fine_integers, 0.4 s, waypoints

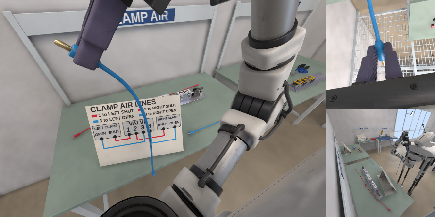R 411 -23 583, 15 61 -78, -99 6 -14, 12. Base. Head -25 43. Camera 245 -35 633, 66 -31 -68, -43 -90 0
41120,-2296,58302,-17746,18013,4634,1249,0,0,0,-4417,7539

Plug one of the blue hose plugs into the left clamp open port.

41101,-2279,58329,-17749,18014,4629,0,-3,-25,0,-4417,7539
